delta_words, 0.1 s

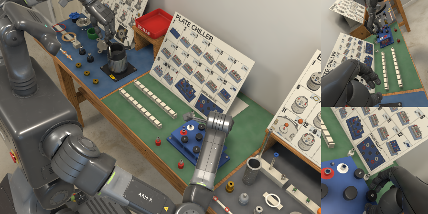R 194 1026 775, -1 100 -1, 33 1 95, 31, tips 16 24 125, 23 70 126, 6 70 125, -10 40 66, -22 39 59. L -217 839 1111, 0 100 0, -87 0 49, 14, tips 15 -32 124, 24 -61 126, 6 -61 125, -10 -40 66, -21 -39 59. Base. Camera 1103, 0 75 67, 100 0 0

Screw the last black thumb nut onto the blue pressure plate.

R left 1 ccw 25 open 1t500500500i501500500m500500500r500500499l500500500 L right 0t500500500i500500500m500501500r500500500l500500500
